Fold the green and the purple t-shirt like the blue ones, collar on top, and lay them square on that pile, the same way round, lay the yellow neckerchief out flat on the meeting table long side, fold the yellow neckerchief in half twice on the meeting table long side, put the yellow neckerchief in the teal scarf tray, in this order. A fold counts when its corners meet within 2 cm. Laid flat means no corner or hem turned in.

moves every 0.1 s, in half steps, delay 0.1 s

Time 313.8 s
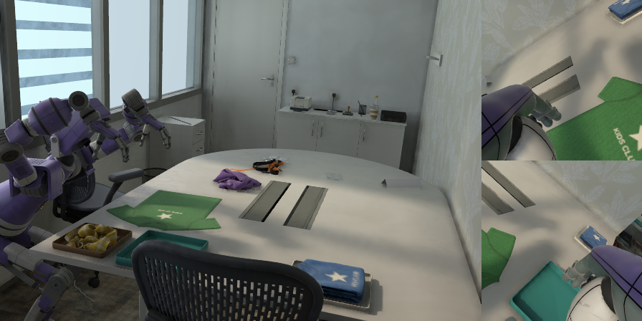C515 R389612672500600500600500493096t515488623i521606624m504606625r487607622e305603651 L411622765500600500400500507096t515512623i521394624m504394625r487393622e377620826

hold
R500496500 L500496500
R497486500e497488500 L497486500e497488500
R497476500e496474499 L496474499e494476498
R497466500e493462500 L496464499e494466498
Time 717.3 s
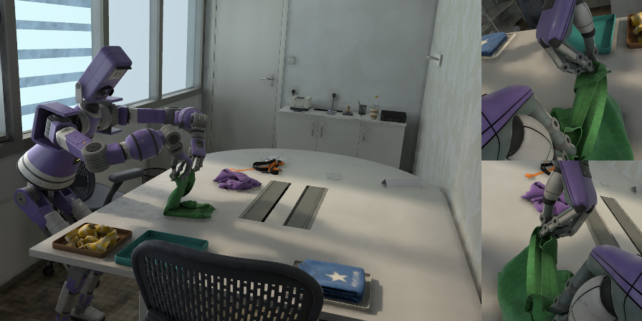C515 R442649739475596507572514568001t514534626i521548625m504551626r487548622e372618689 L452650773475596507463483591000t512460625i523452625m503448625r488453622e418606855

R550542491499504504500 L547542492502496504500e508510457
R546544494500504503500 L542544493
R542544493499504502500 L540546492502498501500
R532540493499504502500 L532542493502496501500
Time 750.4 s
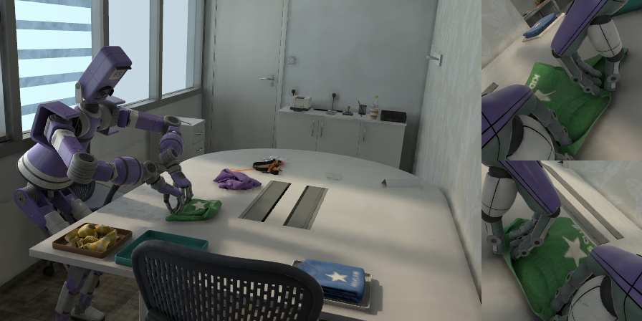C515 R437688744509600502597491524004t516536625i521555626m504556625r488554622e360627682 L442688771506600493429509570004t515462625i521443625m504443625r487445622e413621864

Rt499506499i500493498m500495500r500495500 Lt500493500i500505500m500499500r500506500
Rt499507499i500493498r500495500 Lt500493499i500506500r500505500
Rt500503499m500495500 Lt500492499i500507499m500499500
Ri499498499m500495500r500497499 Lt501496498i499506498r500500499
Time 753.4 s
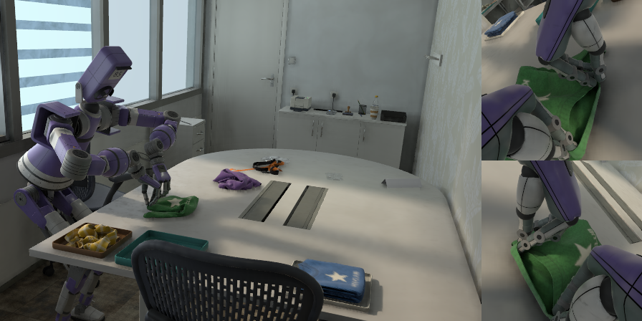C515 R407683753492600497593509537000t513539625i517553626m503550625r488547621e356623677 L413683779495600507441491580000t514450624i526451625m504447625r487453622e412614868

R439500520496492509500 L440500516507510507500
R443500518496492509500 L444500517508510506500
R452500515497494508500 L455500512507508505500
R463498511498496506500 L465500507505506503500
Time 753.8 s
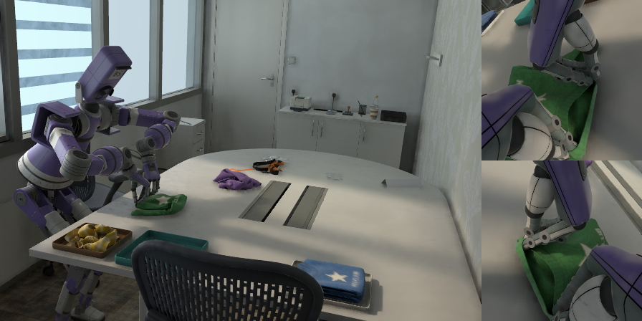C515 R394683757486599493590515541000t513539625i517553626m503550625r488547621e356624677 L400683783492599513447485583000t514450624i526451625m504447625r487453622e412615869

R481498506 L480502503
R494500501499498502500
L500500500
hold
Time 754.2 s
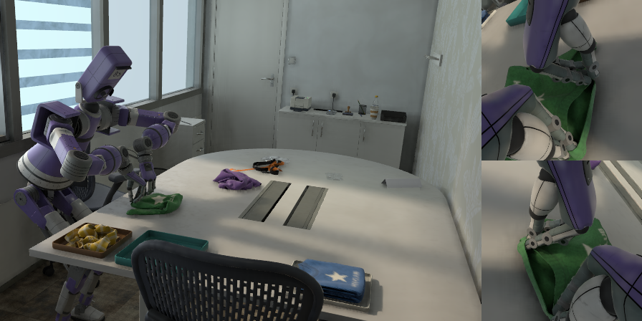C515 R390683758484598492589517543000t513539625i517553626m503550625r488547621e356624678 L397683784491599515448483584000t514450624i526451625m504447625r487453622e412615868

R502498501 L502498501
R506486499 L506486499
R511472498500502500500 L512470496500498500500
R517456497 L521456495500496500500e504464501
R524446497500504500500 L529448494
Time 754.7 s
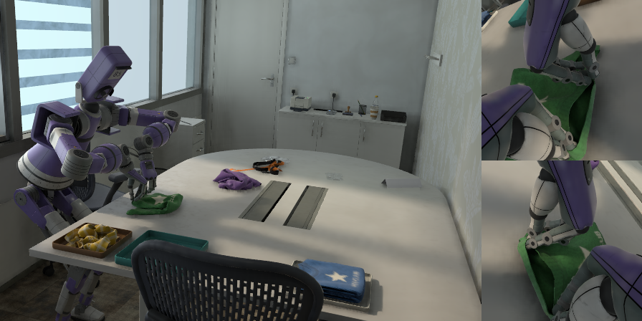C515 R391681758484598492589518543000t513539625i517553626m503550625r488547621e357623678 L398681784491598515448483584000t514450624i526451625m504447625r487453622e413613868

R529444494500504500500e513458499 L533444491500496500500
R533444491500504500500 L533446491
R537446489500504500500 L537446489500496500500
R538448488500504500500 L538448488500496500500
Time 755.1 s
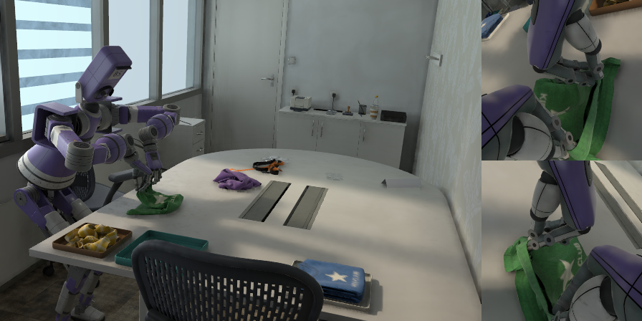C515 R398668756484598493590517540000t513539625i517553626m503550625r488547621e359614678 L405668782491599514446483582000t514450624i526451625m504447625r487453622e413605868

R541448487500506500500 L538448488500496500500
R542450486 L540450489500494500500
R544454487500504500500 L544452487500494500500e503468490
R546456486500506500500 L546456486500496500500
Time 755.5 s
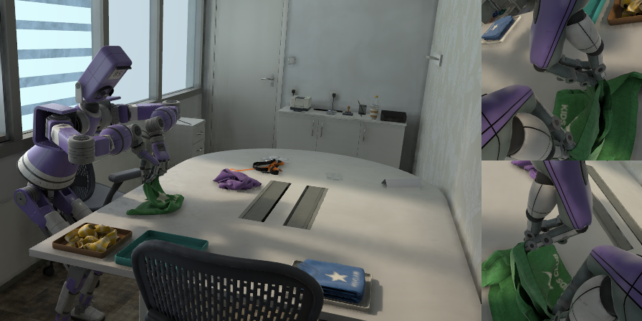C515 R406656754484598494591517537000t513539625i517553626m503550625r488547621e361608678 L413657779490599514442483580000t514450624i526451625m504447625r487453622e413598867

R546462486500506500500 L548462487500496500500
R548466485500504500500 L550468489500494500500
R550468484500504500500e511480508 L552470485500494500500
R553470484498504499500e517478514 L553472484500496500500
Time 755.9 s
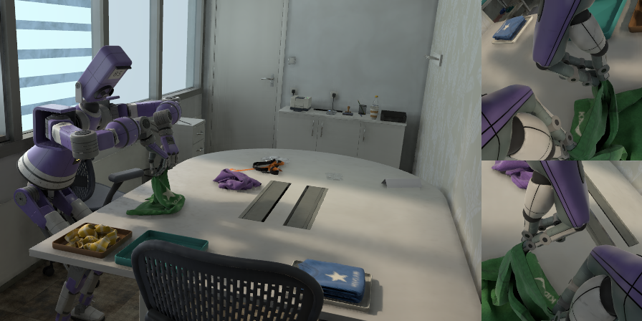C515 R415648751483598494593518534000t513539625i517553626m503550625r488547621e364604680 L423649776489598514440483578000t514450624i526451625m504447625r487453622e414594864

R559474483498506499500 L556474483500496500500
R560478484 L558478484500494500500
R551486487500504500500 L549484486
R537490489 L536488491e503490485
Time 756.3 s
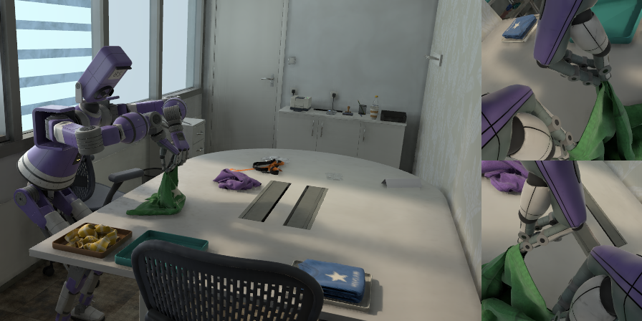C515 R427642747483598495594518530000t513539625i517553626m503550625r488547621e368601683 L435643773488598513437482576000t514450624i526451625m504447625r487453622e416592859

R521494495501502498500 L521494495500498497500
R507498497
L500500500
hold
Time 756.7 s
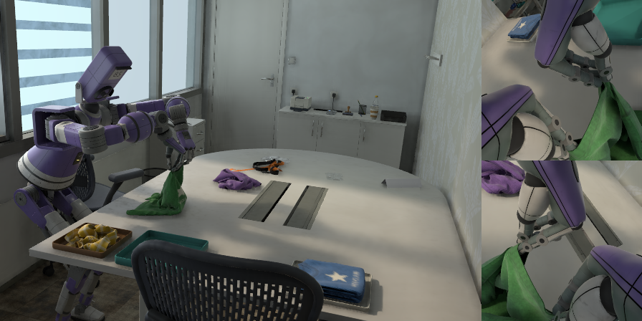C515 R434640745483598495594518529000t513539625i517553626m503550625r488547621e370601685 L441640771489598513436483575000t514450624i526451625m504447625r487453622e416591857

hold
hold
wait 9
R515504496 L514504498
R530510492500502497500 L532510493498498499500
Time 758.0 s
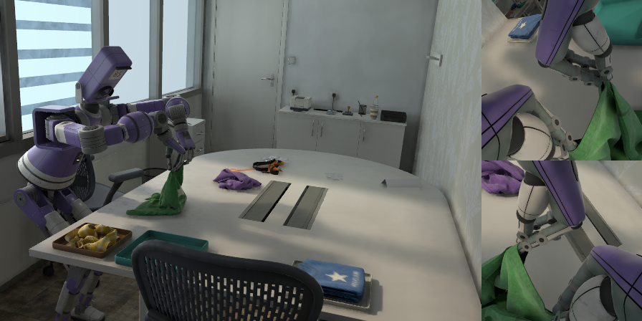C515 R434640745483598495594517529000t513539625i517553626m503550625r488547621e370601685 L441640771489599513436483575000t514450624i526451625m504447625r487453622e416591857

R545518488501504496500 L548518487497496498500
R556522483501504496500 L559522486497496498500
R559524483501504496500e518508520 L559524486497496498500
R556526486501504496500e516508519 L558526484496496495500
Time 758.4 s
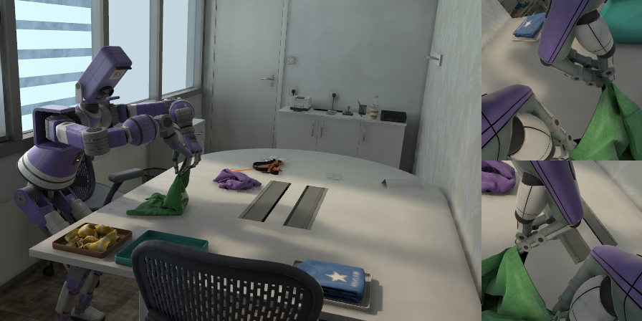C515 R443644743485599496595515527000t513539625i517553626m503550625r488547621e372603688 L451644768489599511434484573000t514450624i526451625m504447625r487453622e418594853

R552528485502502494500e514512515 L554528487496496495500
R550530484502502494500 L550532489496498495500
R550530484500504493500 L551530487495498494500
R549536486500504493500 L550534489495496494500e505516476
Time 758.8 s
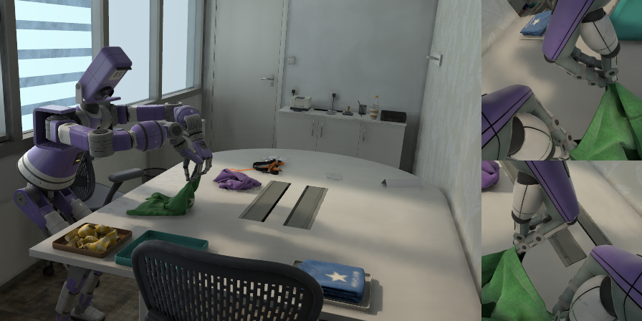C515 R456650739488599498596512525000t513539625i517553626m503550625r488547621e376605692 L463650765492599508432488572000t514450624i526451625m504447625r487453622e420599847

R546542486501504491500 L545540488495496494500
R545544485501502491500 L544544487495498494500
R545548485501502491500 L544548487495498494500
R544546487501502491500 L544546487495496494500
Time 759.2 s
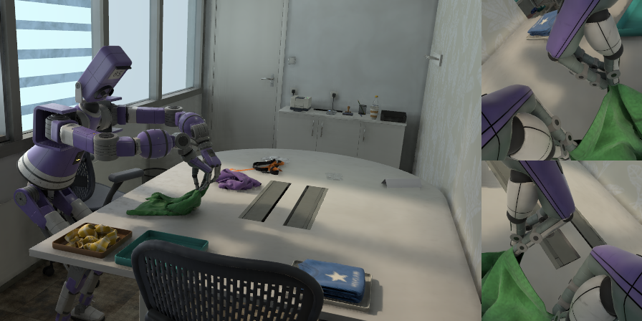C515 R466659736493600499597507523000t513539625i517553626m503550625r488547621e379610697 L473659762495600505430493571000t514450624i526451625m504447625r487453622e421604842

R544548487501504491500 L544548487495496494500
R541548487503504490500 L541546487493498493500
R539550486504502488500 L540548489491498491500
R539550486502502487500 L539548491491496489500
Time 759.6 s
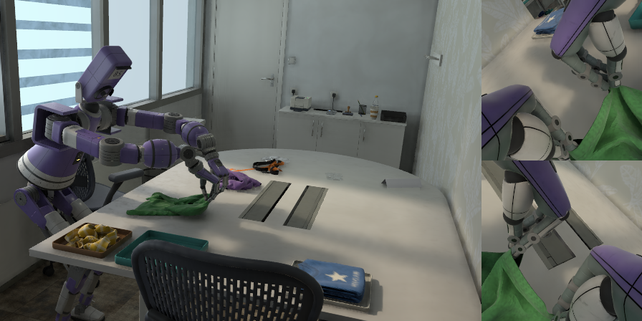C515 R476669733499600500598500520000t513539625i517553626m503550625r488547621e382617703 L483669759499600500428499570000t514450624i526451625m504447625r487453622e421611835

R538550488502504487500 L539548491491496489500
R536550491503504485500 L537550489491496489500
R530540492502504487500 L532542493491496491500
R522530493500504490500 L523530495495498494500
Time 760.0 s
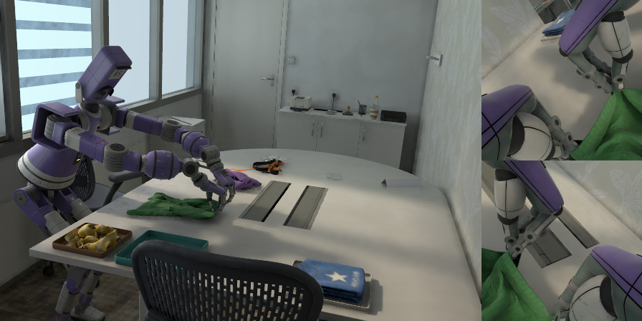C515 R485680730509600502598491518000t513539625i517553626m503550625r488547621e384624710 L492680756507600494427509568000t514450624i526451625m504447625r487453622e419620828

R512516496 L511516498
L504506498500500497500
hold
hold
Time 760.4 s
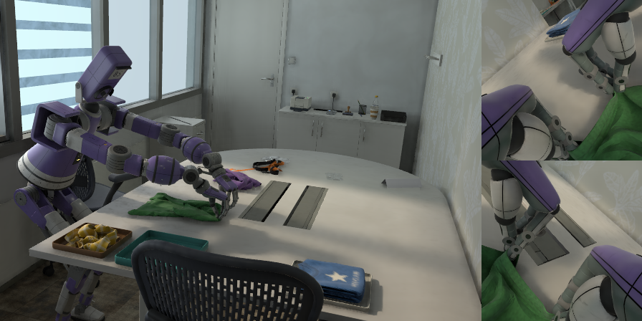C515 R488684729513599502598487517000t513539625i517553626m503550625r488547621e386626714 L495684756510599491427513567000t514450623i526451625m504447625r487453622e418623824

hold
L502500501t504480491
R503500500t503517493i503491496m501500498r499506501 L503502500498500499500t503490495i494508496m500501498r500494501
R506502499501500498500t502499498i503504499m501511500r500512501 L507502497t502510500i496494500m500491500r500489501
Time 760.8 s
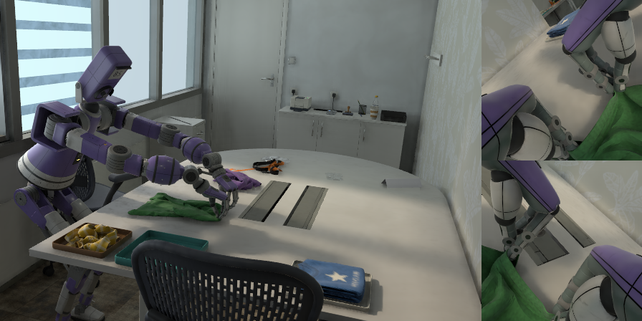C515 R488684729513599502598486517000t513539625i517553626m503550625r488547621e386626714 L495684756510599491427513567000t514450624i526451625m504447625r487453622e418623824

R510502500501500496500t501486499i503514499m500517500r499520500 L512502496497500498500t502522501i497482500m500490500r499480500
R514502498501500491500t501483500i502516499m500516501r501514500 L516502494495500494500t504525502i499480501m500488501r501486500
R517500497504500488500m500509500r501510499 L520500497493500490500t503522501i498483500m500492501r501491499
R513498495503500490500t500495500i501505500m500504500r500505500 L517494497493500490500t500509500i499494499m500495500r501495499
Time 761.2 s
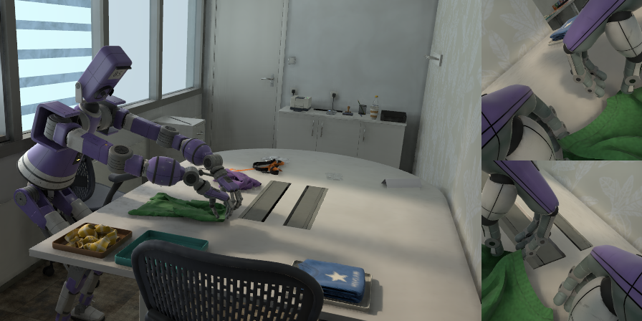C515 R491684729518598503597482516026t515526624i521568625m504567625r487566622e386626716 L498684755513598488427518566023t515471624i522433626m504433625r487434622e417624821

R511492495501500491500r500503500 L511492498493500493500t500502500
L506494499i500501500
R501498498500500497500 Lt500499500
L501500498
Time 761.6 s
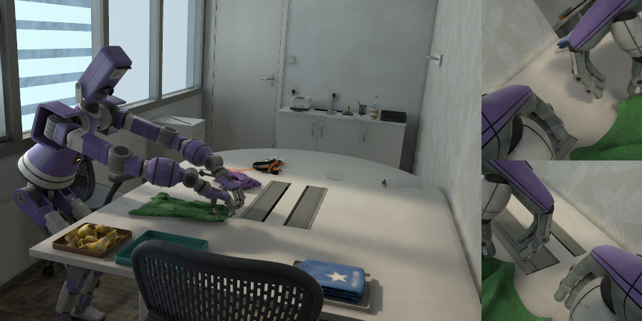C515 R493683728523597504596476516031t515524624i521570625m504570625r488570622e386627717 L500683754518597484428524565031t515477624i521429625m504430625r488430621e417625821

Li500501500
hold
R500498500 L500496500
R498482499499498502500 L498480503
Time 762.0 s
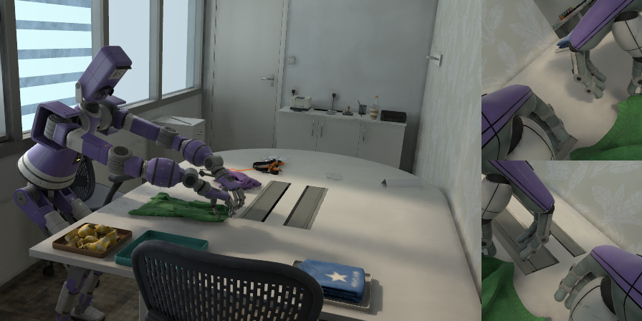C515 R493683728524597504596476516031t515524624i521570625m504570625r488570622e386627716 L500683754518597484428524565031t515476624i521430625m504430625r488430621e417625820

R497462498500498503500 L494462508502502501500e513470534
R491442499499496504500 L491444513503504502500
R485436497499494504500e492464455 L490438515502504504500
R481454496499494504500 L490452517502504504500
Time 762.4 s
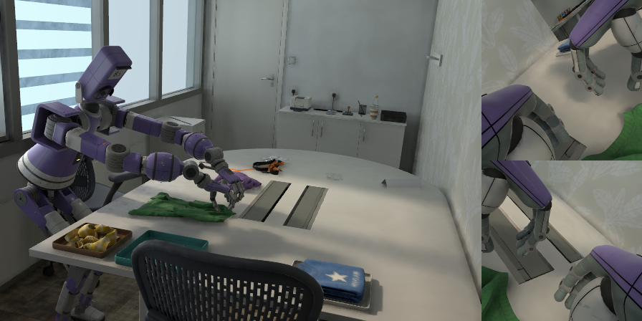C515 R491673728522598504596478519031t515524624i521570625m504570625r488570622e385624712 L499674756517597485429522567031t515476624i521430625m504430625r488430621e419620827

R477474494498492506500 L489470519504506505500
R476486495498488506500 L486482517504506505500
R473490496498486506500 L484486516503506502500
R469494495498488506500 L485486518503506502500
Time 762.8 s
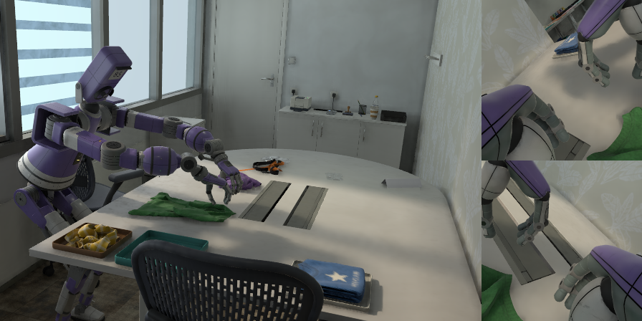C515 R486668727518598504595482526031t515524624i521570625m504570625r488570622e383620704 L496667760513598487431519570031t515476624i521430625m504430625r488430621e420616834

R466494496498488506500 L483486520503506502500
R461494497497486505500 L481488521503506502500
R456494496497486505500 L478490524502506504500
R453494496498488506500 L477490523502506504500
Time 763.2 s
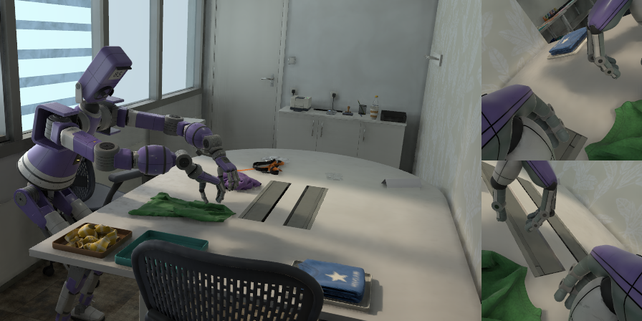C515 R478666726514599503592486536031t515524624i521570625m504570625r488570622e378619697 L492665764511599489434516574031t515476624i521430625m504430625r488430621e420614841

R451496497498488506500 L475490524505506503500
R448498497498488506500 L475492524505506503500
R446498496498486506500 L474492523503506502500e493488534
R441496497498486506500 L471492524502506504500e492488536
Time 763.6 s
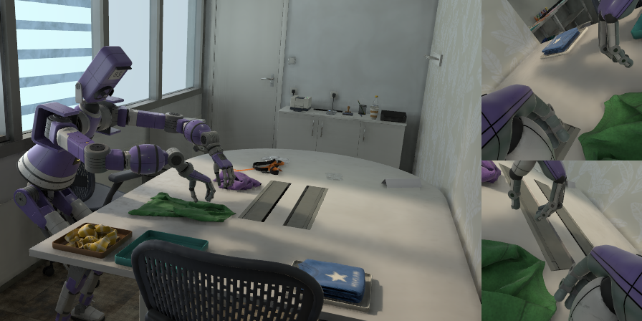C515 R467666725510600502589490544031t515524624i521570625m504570625r488570622e372619689 L487663770509599491437512577031t515476624i521430625m504430625r488430621e419612848

R436496497498488506500 L468492524502506504500e493488534
R435498498497488508500 L467496526505506503500
R431496500495486507500 L467494526505506503500
R428498501498486506500e458488466 L465494525502506504500
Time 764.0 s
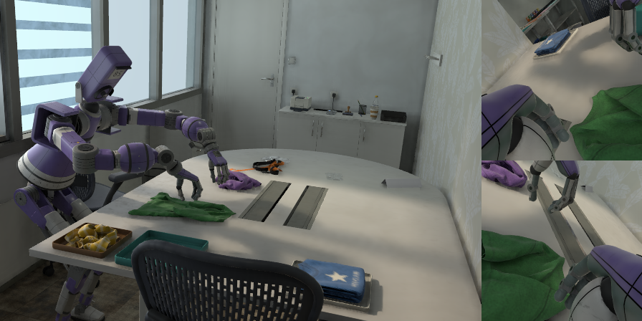C515 R454665725506600501585494552031t515524624i521570625m504570625r488570622e364618682 L481661775507600493440510580031t515476624i521430625m504430625r488430621e418609856

R425500498498488506500 L464494526502506504500
R419500497498488506500 L462496532503506502500
R414500498497486508500 L462496532503506502500
R409498497497486508500 L461498531504506505500
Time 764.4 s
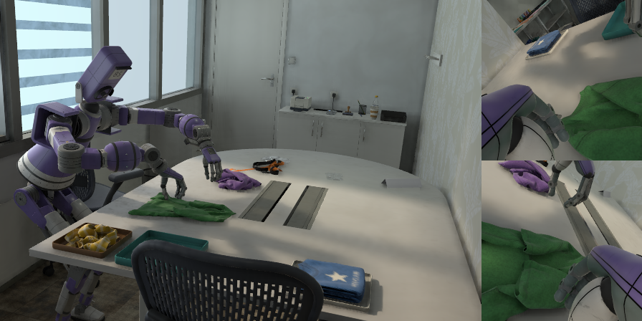C515 R435665724502600498579499561031t515524624i521570625m504570625r488570622e353616674 L472660782505600495444507583031t515476624i521430625m504430625r488430621e415609865

R409498497498488506500 L459498530504506505500
R405498496498488506500 L458498532503506502500e481488538
R399498497497486508500e430484475 L454496534503506502500
R396498498497486508500e429478479 L452498533504506505500
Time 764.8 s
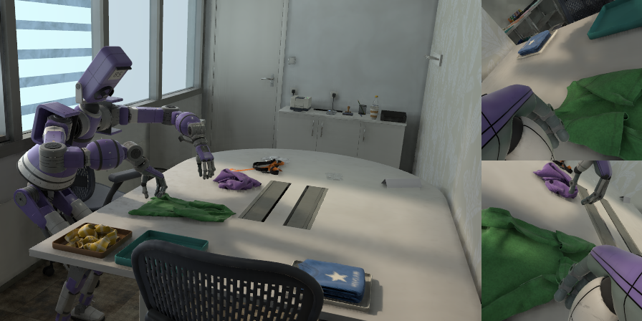C515 R417664724499600496574503568031t515524624i521570625m504570625r488570622e339615668 L464660788503600497447504585031t515476624i521430625m504430625r488430621e411607873

R399498497498488506500 L452500533504506505500
R414500498498490506500 L458502529503506502500
R434498500499492504500 L468498521502504501500
R466500500 L484500513
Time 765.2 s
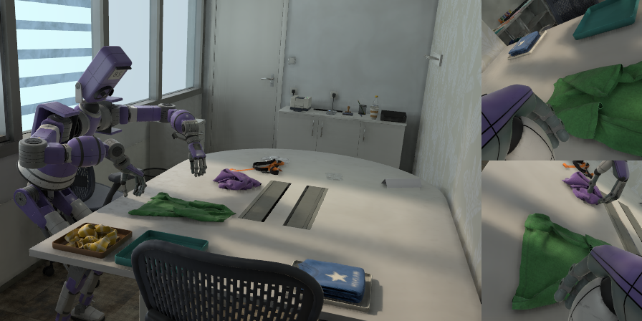C515 R394664724495600494566508574031t515524624i521570625m504570625r488570622e323611664 L453659796501600500451501587031t515476624i521430625m504430625r488430621e405606881

hold
R500500500499500502500
hold
hold
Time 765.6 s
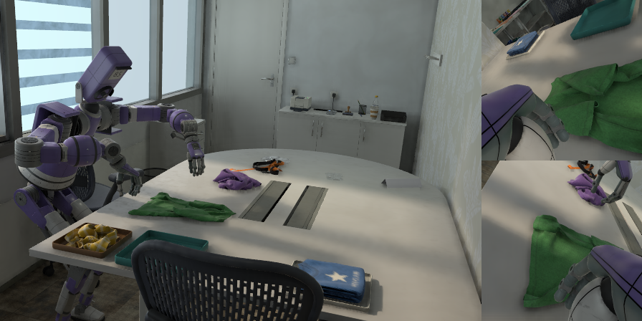C515 R391664724494600494566509575031t515524624i521570625m504570625r488570622e319610664 L451659797500600500451500587031t515476624i521430625m504430625r488430621e404606883

R503506502500498500500t500496500i500503500m500504500r500504500 L504506481500506500500r500501500
R505512506501494498500t500491500i500509500m500509500r500510500 L511514461498510499500t500495499i500502500m500501500
R504518508503490500500t500491500i500509500m500509500 L517522441497514500500t500499500i500501500
R505520511503488500500 L522524427496518499500t500494499i500503500m500502500
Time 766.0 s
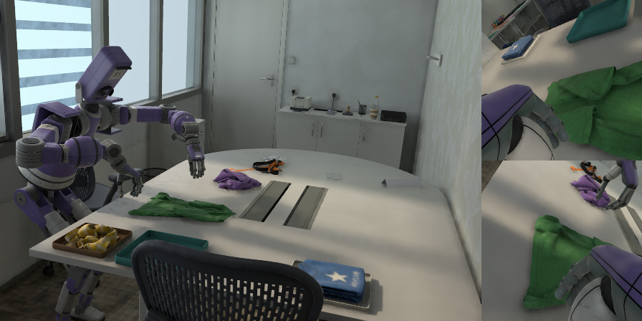C515 R391665725495600494563508577043t515518624i521576625m504576625r488577622e321611664 L453661792500600499456501590028t515474624i521432625m504431625r488431621e406607880

R505522513501488498500r500502500 L522526420496520499500t500501500i501500500m500501500
R505522511501488498500 L521524422495520497500i500499500
R503522510503486500500 L521524422495520497500i500499500e529520428
R504522512503486500500 L521524422494520498500e527522421
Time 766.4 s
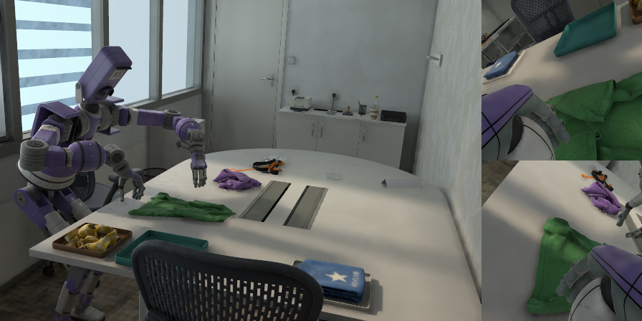C515 R392670727496600495556507583051t515514624i521580625m504580625r488580622e324613664 L458667774501600496470504595027t515474624i521432625m504432625r488431621e414612865

R505524513501488498500 L523526423494520498500e521528419
R504524512501488498500 L523526423495520497500e516530416
R505522513502488497500 L523526423497520498500e511526408
R506520512504488498500 L521524422497520498500
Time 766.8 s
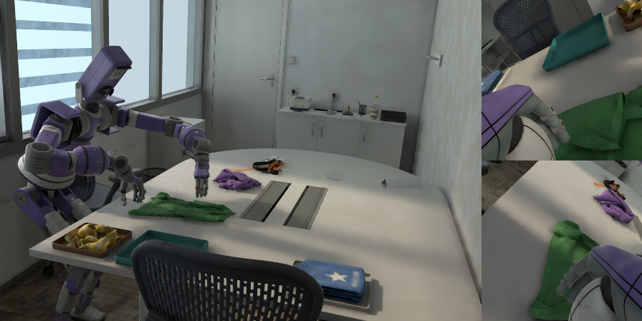C515 R393675730497600496547505588051t515514624i521580625m504580625r488580622e327616665 L462672757500600492486508599027t515474624i521432625m504432625r488431621e419617847

R504516508503490500500 L518520437497516498500
R503514507500492500500 L515516454497510498500
L510508475497506498500
hold
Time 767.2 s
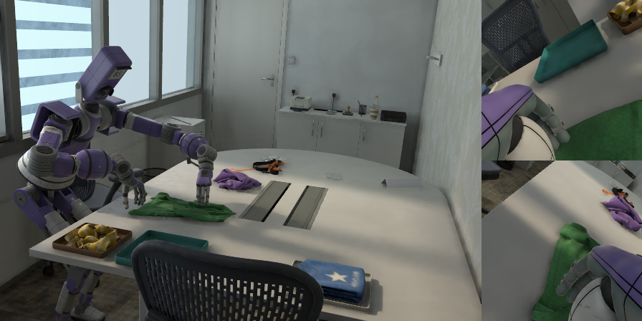C515 R394679732498600497541504591051t515514624i521580625m504580625r488580622e330618666 L466677744500600490497510599027t515474624i521432625m504432625r488431621e419622828

hold
hold
hold
hold
R502506504504500498500t500506500i500495500m500495500r500494500 L500506503
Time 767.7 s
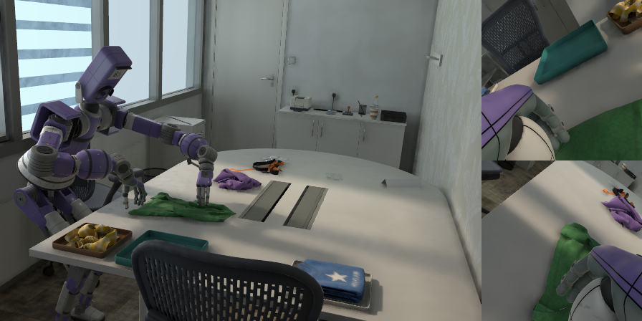C515 R394679732498600497541504591051t515514624i521580625m504580625r488580622e330618666 L466677744500599490497510599027t515474624i521432625m504432625r488431621e418622826

R504514508508502496500t500511500i500489500m500489500r500489500 L502512504497500500500
R506520509511504495500t500504500i500499500m500499500r500495500 L505520506496500499500
R506526509512504494500t501511498i499496499m500498499r500496500 L504526508496498499500
R504530505508504496500t500502500i500497500m500496500r500497500 L504530505497500500500
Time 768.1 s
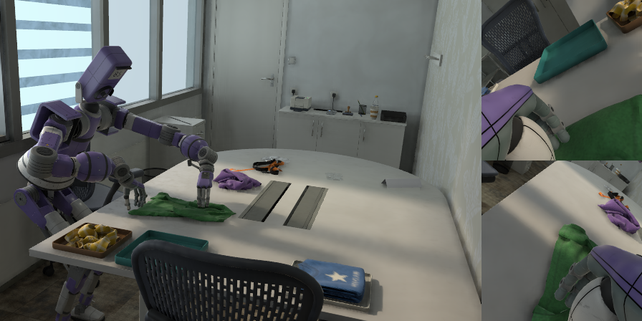C515 R395681733501600502542498591036t515522624i521573625m504573625r488572622e329620666 L467679745501599488497512599027t515474624i521432625m504432625r488431621e418624827

R502530501504502498500t500502501i500497501m500496501 L502528501
R500526500i500498501m500496500 L500524500
R500518500t500504499i500498499r500496500 L500520500
R502510501t501514496i500492498m500495498r500495500 L500510500
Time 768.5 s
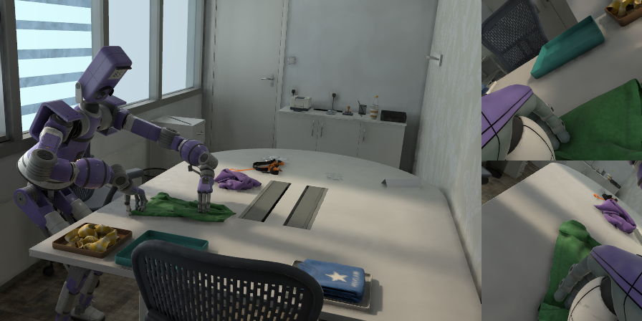C515 R396687734503600506544494590031t515525624i521571625m504570626r488569622e329623667 L467684745500599487497513599027t515474624i521432625m504432625r488431621e417628826

Rt500499500i500499500m500499500r500501500
Rt499496501i500503501m500501501r500501500
Rt500499501i500501501m500500501r500498500
Rt500505500i500497500m500498500
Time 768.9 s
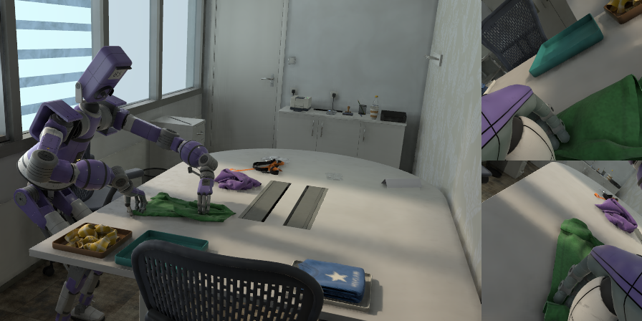C515 R396689734503600506544493590021t516531623i521567625m504567625r488567622e329623667 L467686745500599487497513599027t515474624i521432625m504432625r488431621e417628825

Rt500504499i500497499r500497500 Lm500501500
Rt501510498i500494499m500496499r500497500 Lt500497500i500504500m500504500r500504500
Rt501516494i499490497m500494498r500497500 Lm500504500
Rt501516494i499490497m500494498 Lt500497500i500505500m500505500r500504500
